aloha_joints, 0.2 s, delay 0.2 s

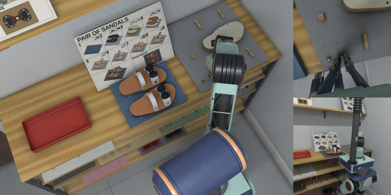R joints 30 29 -6 112 5 39 -39, 402 -259 31, 0 0 -100, 1 -100 0, 12. Torso joints 305. Base. Camera -124 277 1428, 38 -13 -92, -44 -90 -5
[0.527, 0.506, -0.101, 1.948, 0.081, 0.689, -0.685, 0.09, 0.305, 0.000, 0.000, 0.000]

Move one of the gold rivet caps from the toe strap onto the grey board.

[0.525, 0.506, -0.103, 1.948, 0.082, 0.689, -0.678, 0.19, 0.305, 0.000, 0.000, 0.000]
